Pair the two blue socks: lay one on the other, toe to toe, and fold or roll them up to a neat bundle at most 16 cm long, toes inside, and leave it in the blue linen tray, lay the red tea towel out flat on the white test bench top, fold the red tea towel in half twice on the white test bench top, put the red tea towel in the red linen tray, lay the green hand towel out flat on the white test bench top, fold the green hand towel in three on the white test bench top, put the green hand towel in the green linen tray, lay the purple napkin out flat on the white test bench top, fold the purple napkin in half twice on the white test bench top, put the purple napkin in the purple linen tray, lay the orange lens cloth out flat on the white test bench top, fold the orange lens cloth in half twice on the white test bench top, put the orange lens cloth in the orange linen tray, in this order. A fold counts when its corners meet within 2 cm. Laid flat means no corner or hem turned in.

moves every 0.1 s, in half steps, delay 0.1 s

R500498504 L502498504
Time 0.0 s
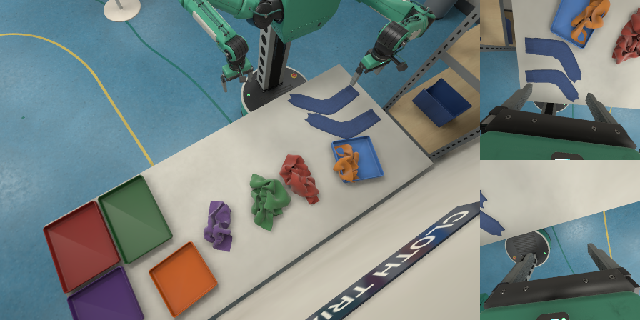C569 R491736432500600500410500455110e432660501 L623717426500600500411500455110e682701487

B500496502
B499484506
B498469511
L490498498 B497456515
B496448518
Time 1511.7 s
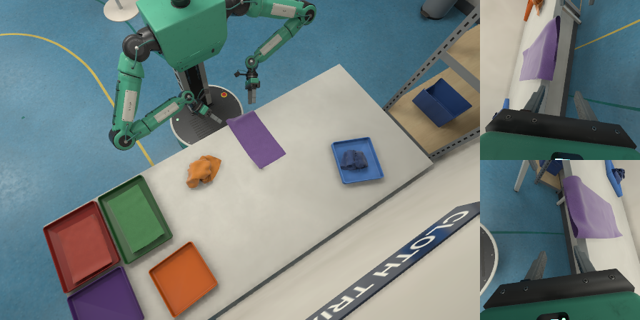C569 R465810428575558468535424445056e356768383 L510809455501543410475588541060e577747554

R504492500474500484505 L500494498480500488500
R504492498472500484503 L498494498480500488504
R504492498472500482500 L498494494480500488500
R504492498472500482500e502516512 L498494490482500490504
R506492498474500482500e508514510 L496490478490500494500
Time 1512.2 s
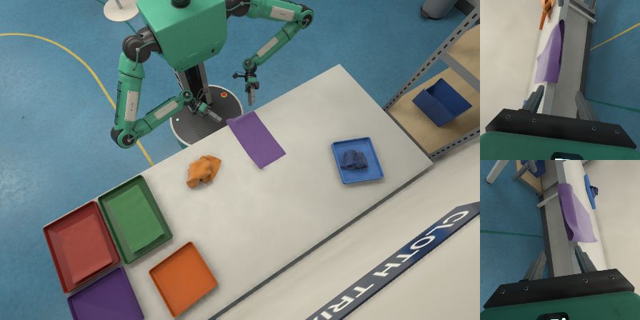C569 R466808428583536457522408466059e355773388 L510807453505526404485596525068e575752553

R512490496478500484509 L494488466
R528490490486500492500 L496490458
R544488482 L500494456
R552490474 L502496456
R552494470e540494484 L504498458
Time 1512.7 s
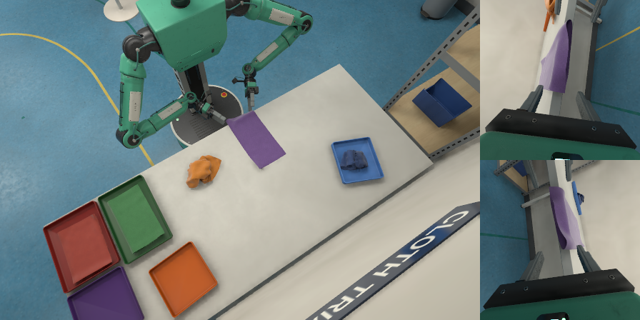C569 R474806425585525453515404477068e360775388 L509806444505525403485596524068e575755548

R542496476e534494486 L502498466
R530496484e524496490 L502496476
R514498494e512498496 L500496488
Re504498498 L498498498
hold
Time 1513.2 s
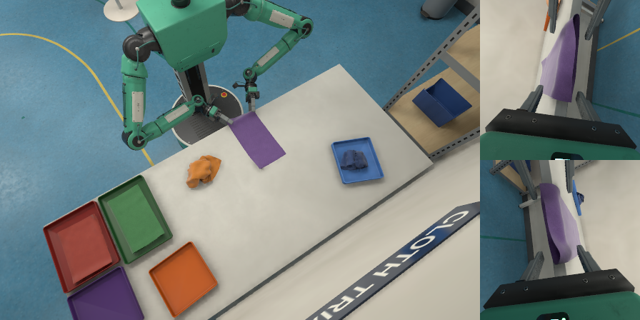C569 R482806420585525453515404477068e367774386 L510805437505525403485596524068e575757542

R498500500500500498500
hold
hold
R498492502500500500491 L496496502500500500491
R498488506500500500482 L492492502500500500482
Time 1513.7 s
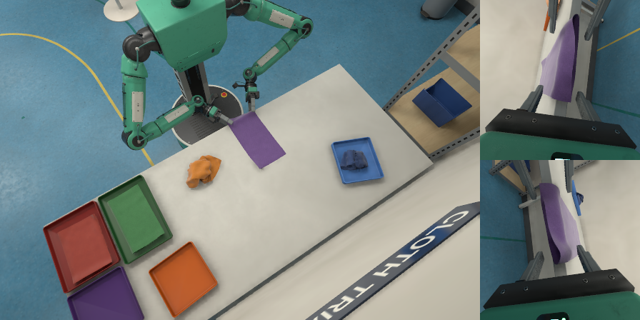C569 R482805420585524453515404477060e367775386 L510805437505525403485596524068e575757542

R494486510 L490490506
R492488512500500500492 L490490510500500498492
R490490514 L490490514e502498500
R490486516500500500491 L488488514498500500492e502496500
R488482518 L490488514
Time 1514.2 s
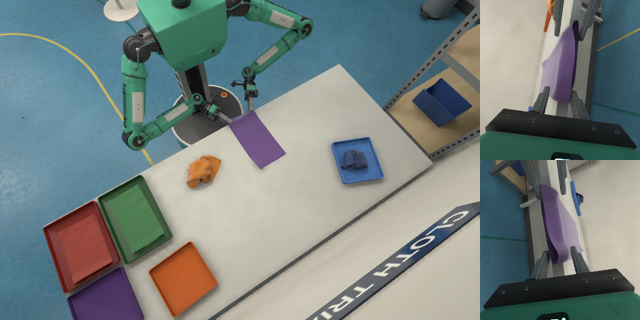C569 R481803422585525453515404476034e367775386 L508803439505524403486596524034e575757543

R490492512498500500490 L492492510500500500490
R496496506 L496496504
R498496502500500498491 L498496502500500500491
L498496500
R500498498500500500493 L500498498500500500493
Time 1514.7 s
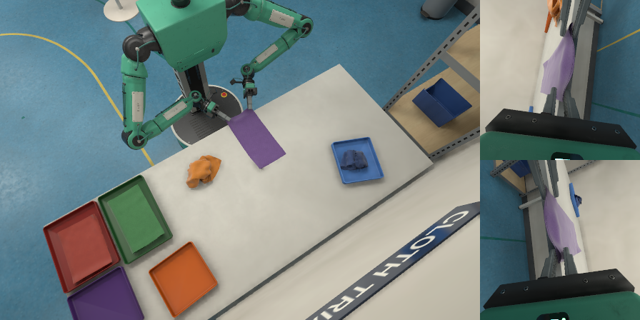C569 R480802424585524453514404477015e366776387 L507802440505525403486596524015e575757543

R502502496
R502502496 L502502498
R500502498
L498500500
hold
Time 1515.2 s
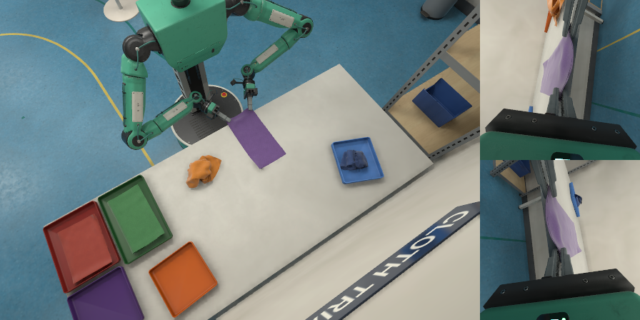C569 R481802423585524453515404477006e366775387 L507803440505525403485596524006e575757543

R498498502500500500495 L498498500500500500494
hold
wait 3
L498498502
R498496502
L498496502
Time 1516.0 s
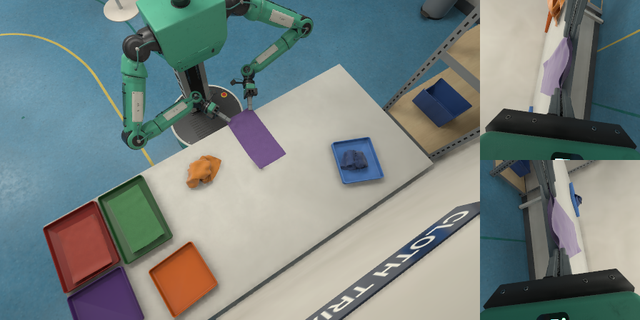C569 R480802423585524453515404477002e366775387 L507802440505525403485596524002e575757543

R498496500
hold
L500498500
hold
hold
R502492498506500504500 L502492498506500502500
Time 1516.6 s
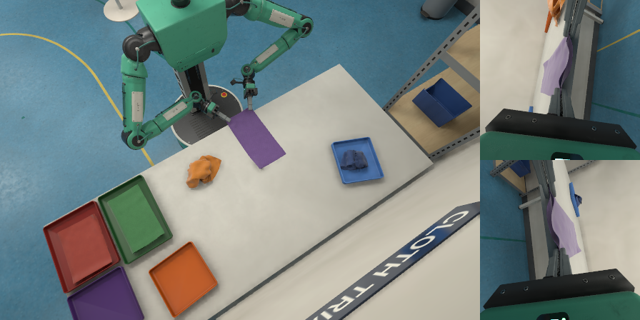C569 R480802423585524453515404477002e366775387 L507802440505525403485596524002e576756543

R504484492512500508500e510484482 L504484492512500508500
R510480482520500512500e512472472 L508480484518500512500
R514480476524500514500e512464468 L514480476524500514500
R516478476526500516500 L516478474528500516500
R514476476528500518500 L514476476528500518500
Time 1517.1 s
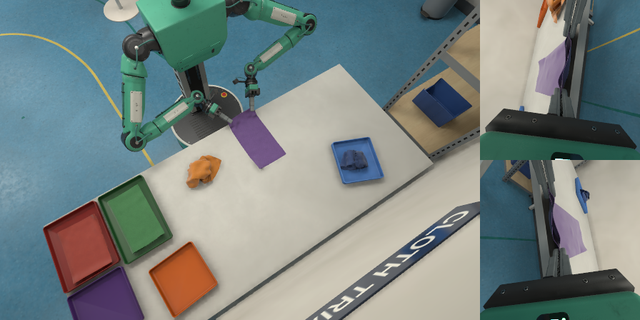C569 R484797418581542459525412460002e369768380 L511798435502542409475588540002e580749540

R514474476528500518500 L514474478528500518500
R514474478528500518500 L514474478528500518500
R514472476528500518500 L514474476528500518500
R516472474528500518500 L514472474528500516500
R516472474528500518500 L516472474530500516500e518436458
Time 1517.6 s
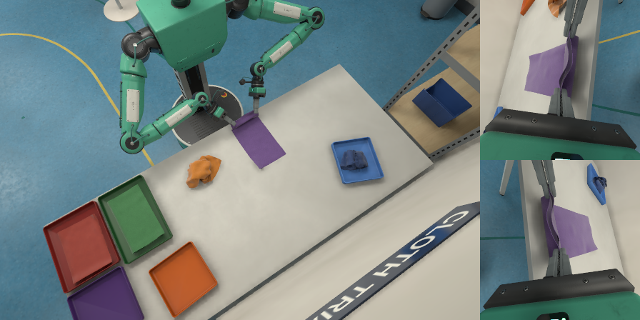C569 R488790411572564473538430439002e373755372 L515791428493563423462570561002e585736532

R514472476528500518500 L516472476530500518500e516434460
R514472476528500518500e516440472 L514470476528500518500
R516472476528500516500e516442476 L514472476528500518500
R516470474528500516500 L514470476528500518500
R514472474528500518500 L514472476528500518500
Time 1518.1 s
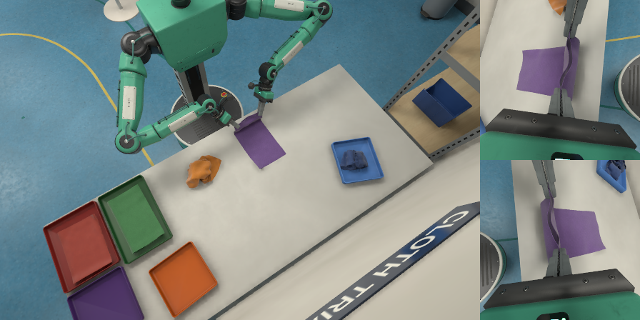C569 R493783404561579491547455424002e377741365 L520783421481579441453545576002e588720523

R516470474528500518500 L514472474528500518500
R516474474528500518500 L516474474528500518500
R518476474528500516500 L518476472528500516500
R518480472526500516500 L518480470528500516500
R518482470526500516500 L518482468526500516500
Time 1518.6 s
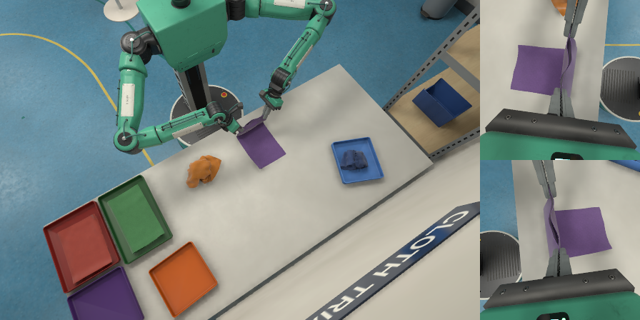C569 R498777396547587512552483417002e383732363 L525777413468587463448516584002e588712513

R518486468526500516500 L518486466526498516500
R520486466526500516500 L520486466526498516500
R520486466526500516500 L520488468526500516500e488500448
R522490468524500516500 L520492470524500516500e486502446
R522496468524500516500 L520498470524500516500e484508446
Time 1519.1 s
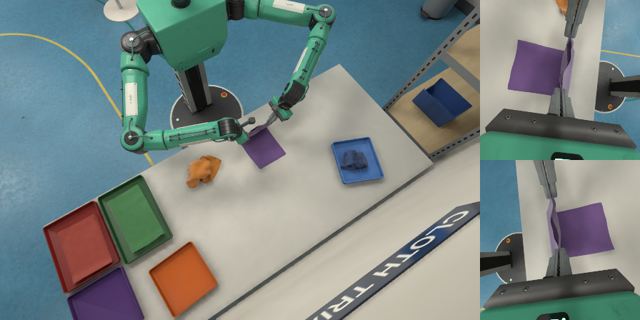C569 R503774388535588532553509416002e390731363 L530774405456588482447491584002e586712503

R520504468522500514500 L520504468522500514500
R520508468518500510500 L520508466518500510500
R520514468516500510500 L520514466516500508500
R520514468514500510500 L520516466516500510500
R520516468514500510500 L520518466516500510500
